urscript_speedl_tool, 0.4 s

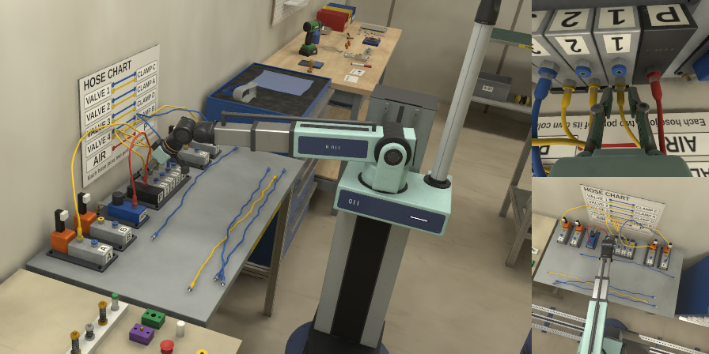R -305 931 1732, -56 81 18, -30 0 -95, 26. Base. Camera 1020, 6 46 88, 99 -12 0

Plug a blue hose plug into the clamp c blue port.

speedl(in_tool([0.001, -0.003, -0.096, -0.04, 0.05, -0.06]), a=5)
rq_move(186)
set_base([0.000, 0.000, 0.000])
